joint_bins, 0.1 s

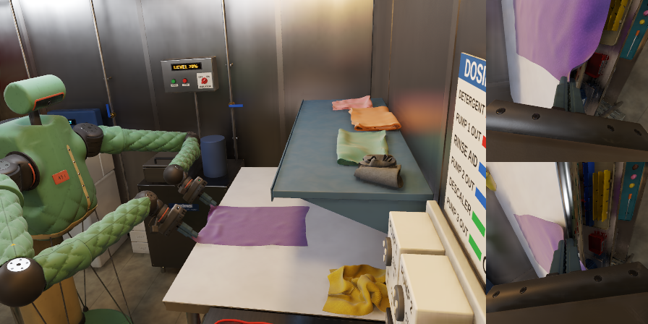R joints 76 44 -90 130 -154 79 -8, 710 -71 916, 75 13 -65, -64 -11 -76, 2. L joints 65 55 -79 135 21 -82 -10, 692 182 916, 79 0 -62, -62 1 -79, 2. Torso joints 625. Base. Camera 1286 -1214 1646, -29 89 -34, 96 28 -8

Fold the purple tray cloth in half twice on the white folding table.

128 128 128 128 128 128 128 0 128 128 129 128 130 128 128 6 128 128 128 128
